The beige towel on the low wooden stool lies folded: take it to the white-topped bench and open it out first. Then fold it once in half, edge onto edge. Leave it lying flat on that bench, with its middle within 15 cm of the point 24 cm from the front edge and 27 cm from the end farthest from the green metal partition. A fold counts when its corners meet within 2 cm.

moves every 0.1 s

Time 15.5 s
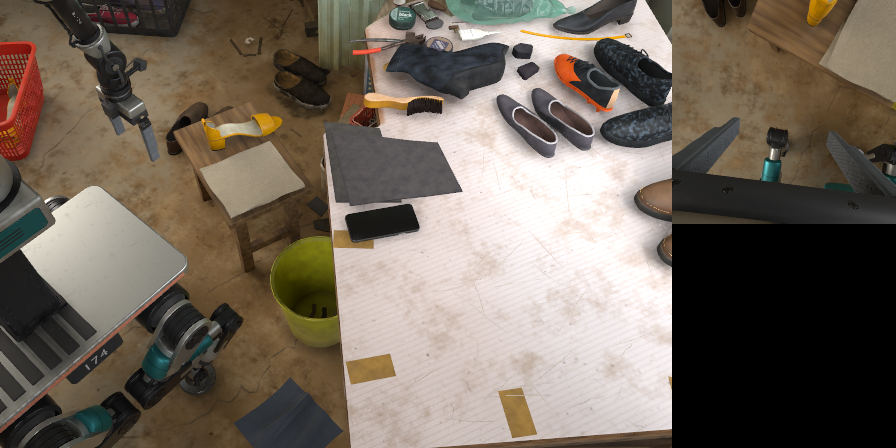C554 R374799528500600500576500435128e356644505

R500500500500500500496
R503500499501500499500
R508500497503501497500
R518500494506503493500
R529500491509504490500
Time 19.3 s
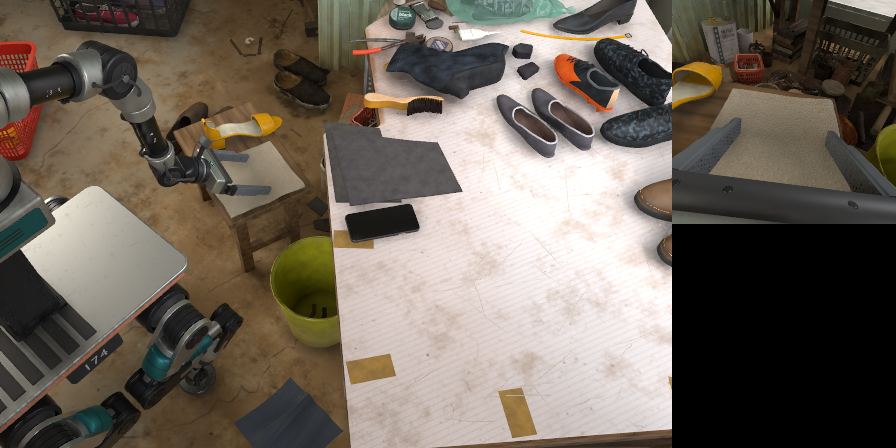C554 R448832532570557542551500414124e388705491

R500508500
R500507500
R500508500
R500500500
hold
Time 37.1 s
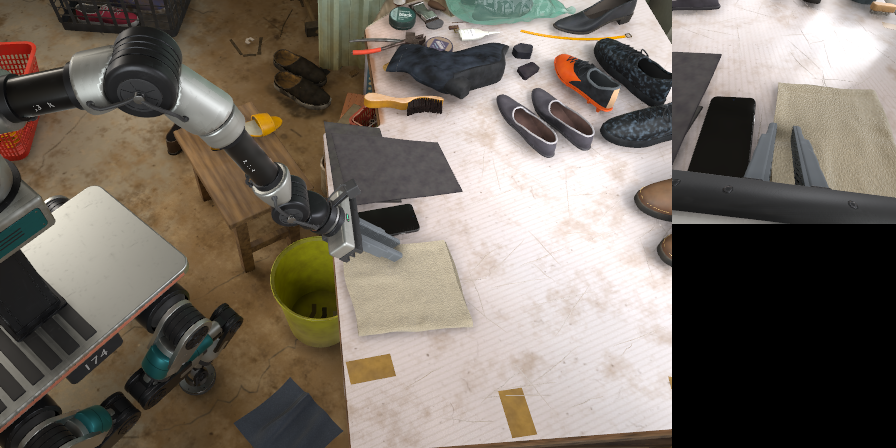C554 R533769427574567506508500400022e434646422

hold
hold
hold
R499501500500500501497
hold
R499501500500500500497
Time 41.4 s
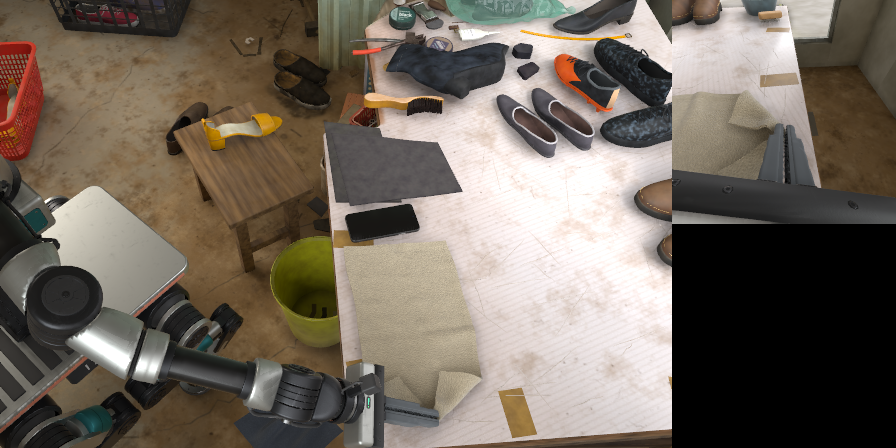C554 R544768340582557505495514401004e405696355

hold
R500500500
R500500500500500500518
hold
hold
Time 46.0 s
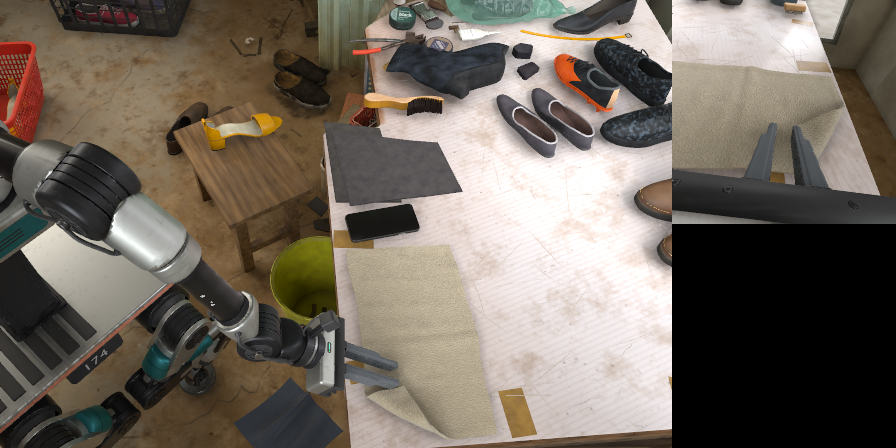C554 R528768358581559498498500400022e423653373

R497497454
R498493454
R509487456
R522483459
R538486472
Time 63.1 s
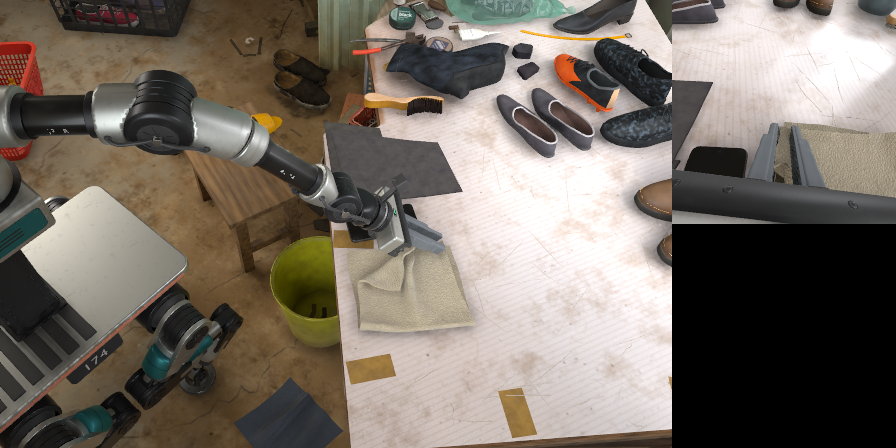C554 R555769432574567509513500401018e437663419

R500501501500500500497
hold
R500501500500500500497
hold
R500501500500500501497
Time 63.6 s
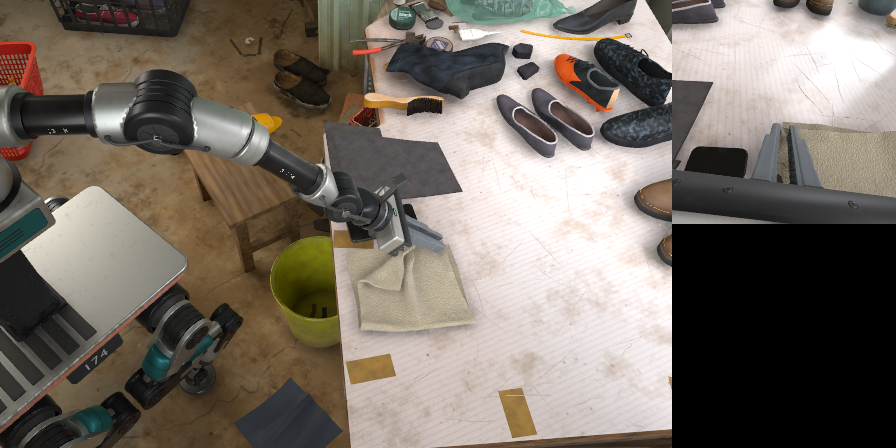C554 R555769432574567509513500401012e437663420

hold
R500501500500500500497
hold
hold
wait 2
R501493499
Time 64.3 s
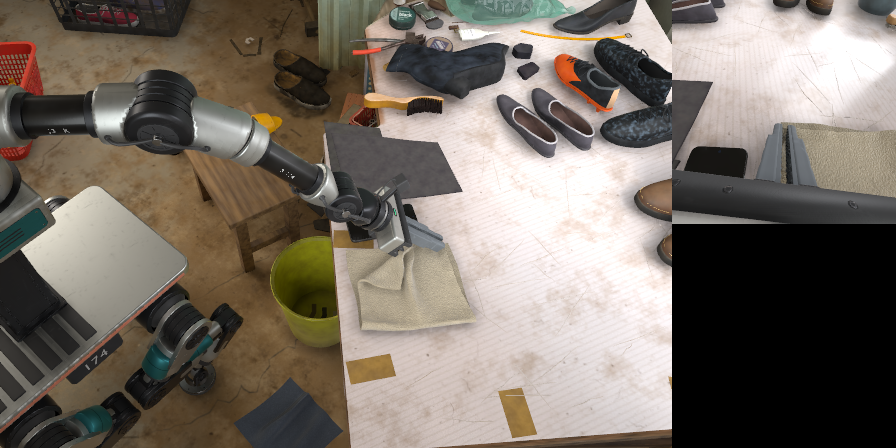C554 R555769432574567509513500401007e437663420

R503486497
R505479495
R506477495
R505483496
R503490498
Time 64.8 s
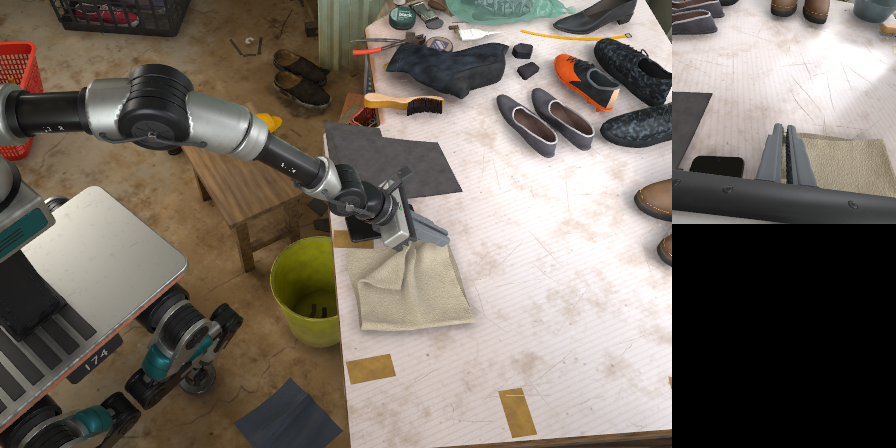C554 R557762430574567509513500401007e436659418

hold
hold
hold
hold
R507503499
R512508498
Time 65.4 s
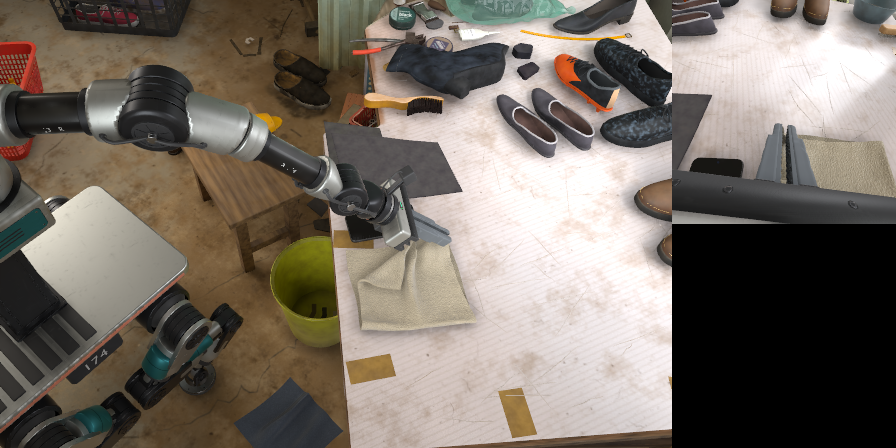C554 R558762430574567509513500401007e436659417

R512515498
R506519499
R502515499
R500509500
hold
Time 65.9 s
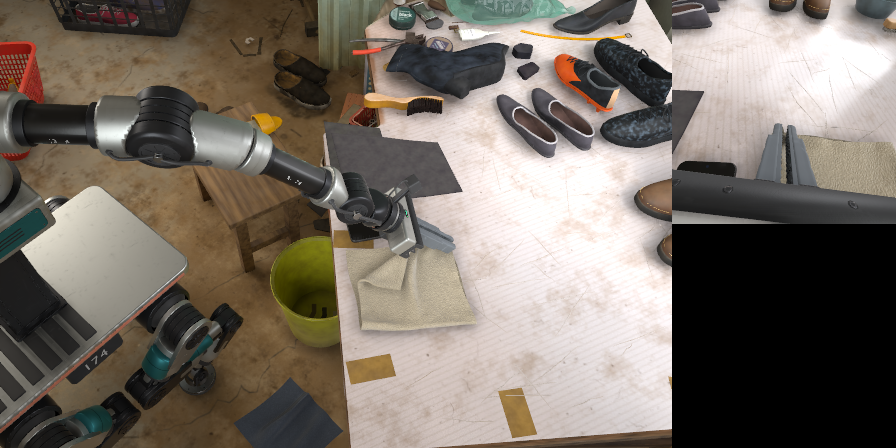C554 R560767430573567509513500401007e437668416

hold
hold
hold
R500500500500500500509
hold
R500500500
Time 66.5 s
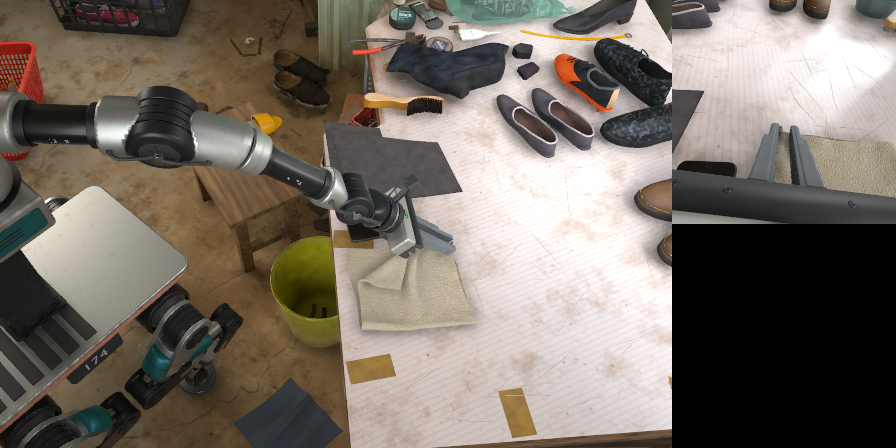C554 R560767430574567509513500401016e437668416

hold
R500496500
R500487500499499499500
R496478497497496498500
R488472492495493497500
R475475483494492497500
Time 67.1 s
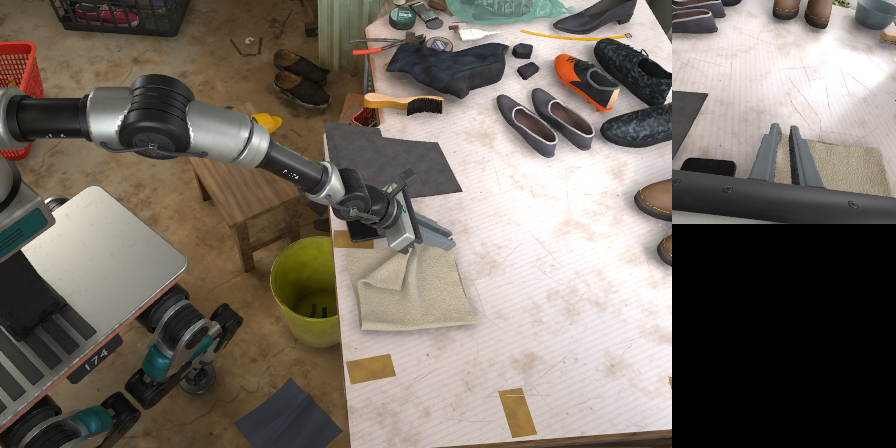C554 R558761428575566510517496402016e436661415

R460483474495492497500
R449491465496494497500
R444496458497496498500
R448500452498497499500
R457505445
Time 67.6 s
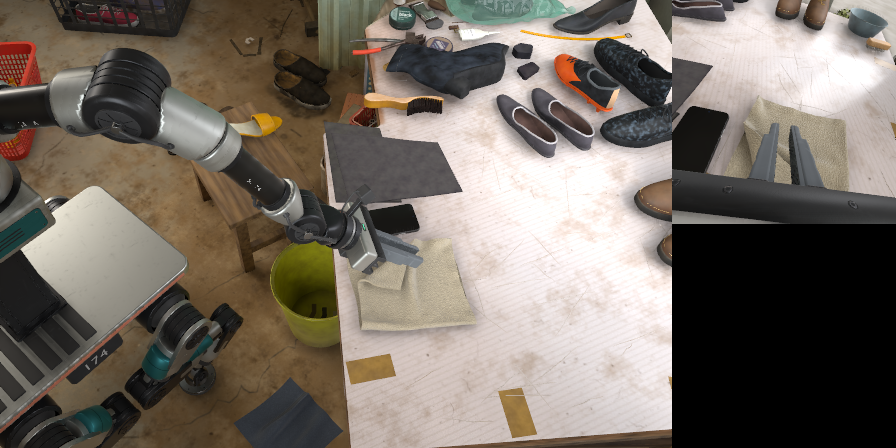C554 R541757416576564512523490403016e432643406

R467512442
R474521447
R479524464
R481523487
R484516511
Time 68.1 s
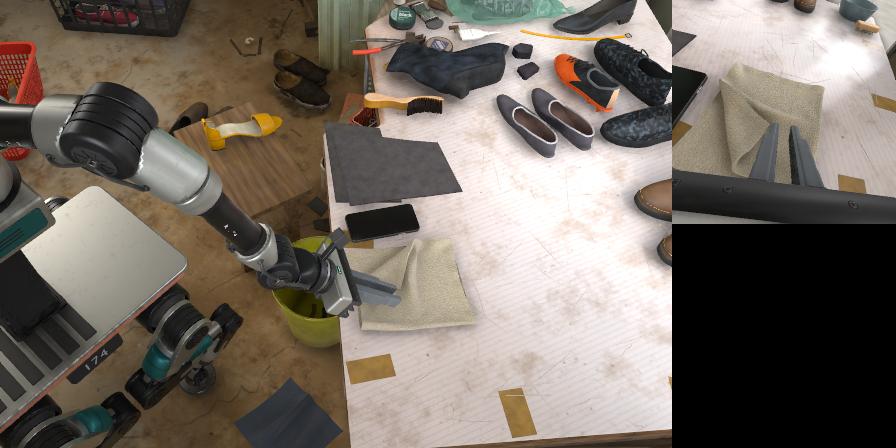C554 R529765398576564513524490403016e429644391

R485509527
R487504536
R486500540
R485498542
R482495544
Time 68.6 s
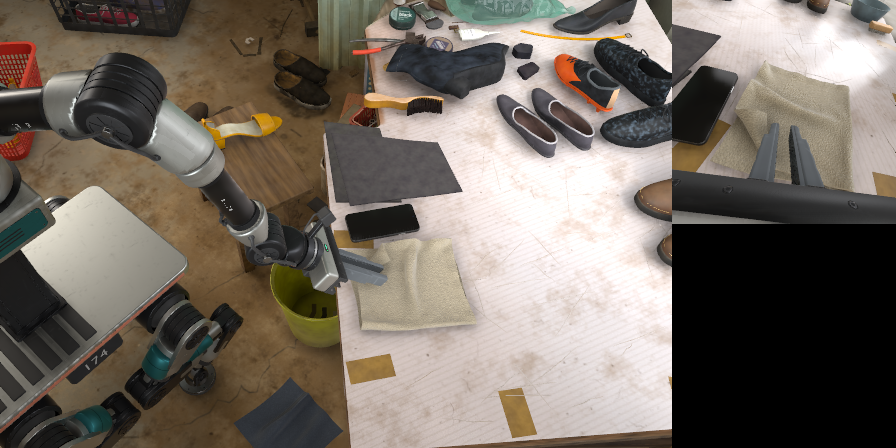C554 R524766411576564513524490403016e431642402

R478490544
R472483543
R471478536
R473477526
R481482515
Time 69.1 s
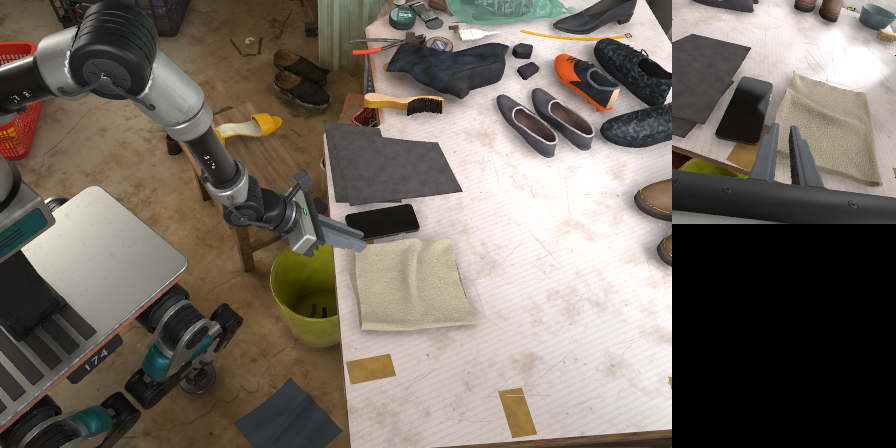C554 R513759427576564512524490403016e429632416

R489490508
hold
hold
hold
hold
R503501501501502501503
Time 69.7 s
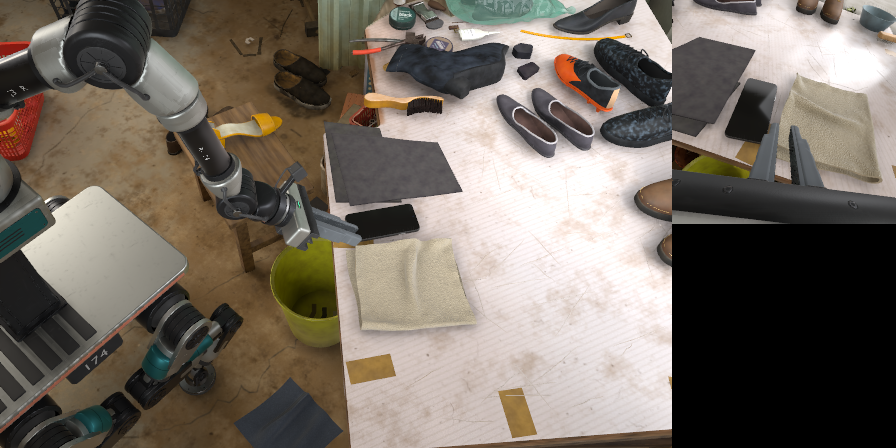C554 R511757429576564512524490403016e427629417

R508502501503505502500
R514508503506508503500
R519513503508511504500
R516520503507509504500
R511522501
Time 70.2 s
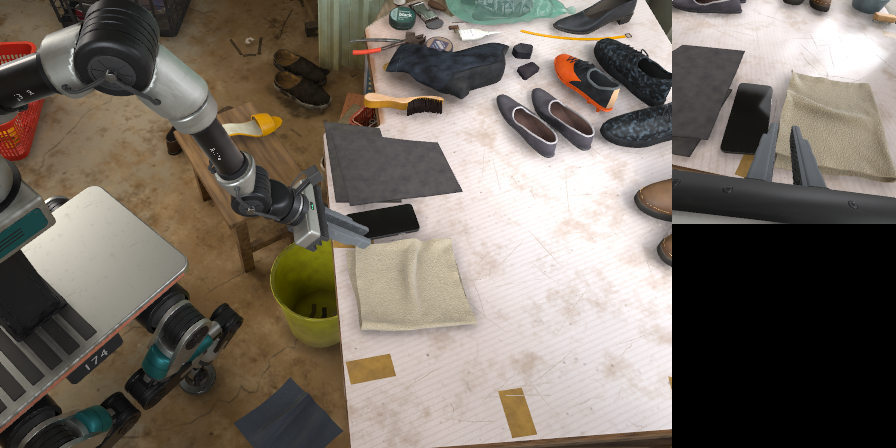C554 R517762430574566509514499401019e429633418

R504517500
R501510500
hold
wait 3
R500501500
R501502499
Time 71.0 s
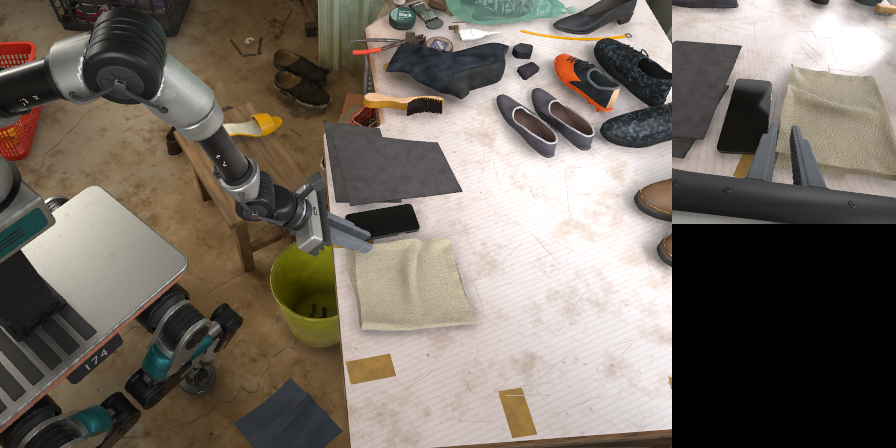C554 R518765430574567509513500401019e431637418

R501504499
R501505499
R500507500
R499507500
R499507500
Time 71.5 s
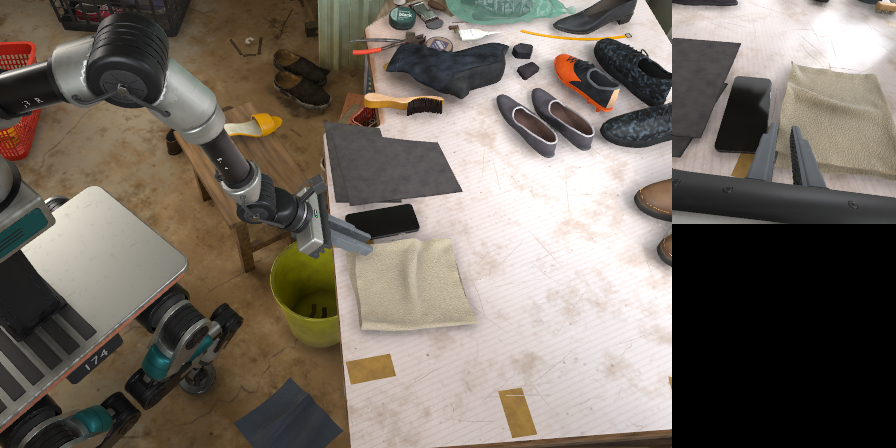C554 R518767430574567509513500401019e431638418

R500507500
R500507500
R500507500
R500507500
R500500500
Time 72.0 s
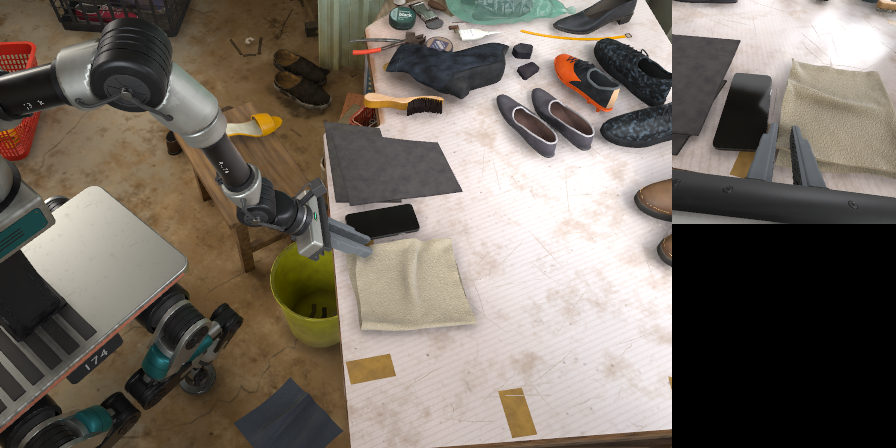C554 R518769430574566509513500401019e432640418

hold
hold
hold
hold
hold
R500501500500500500497
